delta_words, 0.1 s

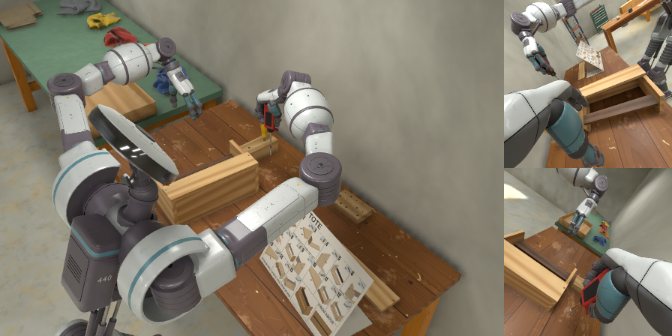R 45 1130 1555, -1 100 3, -60 -3 80, 32, tips 1 31 150, 31 78 153, 8 89 155. L -295 1190 1729, 0 100 -1, -74 1 67, 103, tips 21 4 153, 30 -119 155, 6 -120 154. Base. Camera 1500, -1 66 75, 100 1 0

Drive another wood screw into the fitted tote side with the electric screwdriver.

R left 45 up 16 away 20 tipaway 1 ccw 1 close 15t517545486i498476490m499480493 L right 0 tipaway 0 open 1t500500500m500500500 B500500500
